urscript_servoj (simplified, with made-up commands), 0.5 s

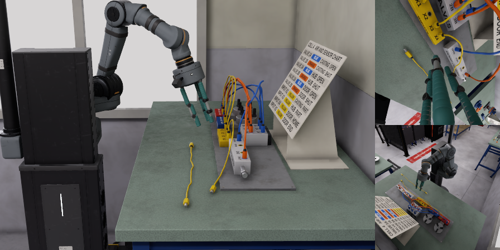R joints 49 69 10 108 -8 48 -145, -14 -489 982, -11 -34 -94, 21 -93 31, 42. Torso joints 683. Base. Camera -1587 -400 1444, 96 -2 -29, -2 -100 -1
servoj([0.8570, 1.2004, 0.1748, 1.8861, -0.1338, 0.8451, -2.5307])
rq_move(172)
set_torso([0.683])
set_base([0.000, 0.000, 0.0000])

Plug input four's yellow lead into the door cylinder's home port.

servoj([1.0281, 0.9918, 0.3039, 1.5844, -0.5385, 1.2266, -2.7016])
rq_move(152)
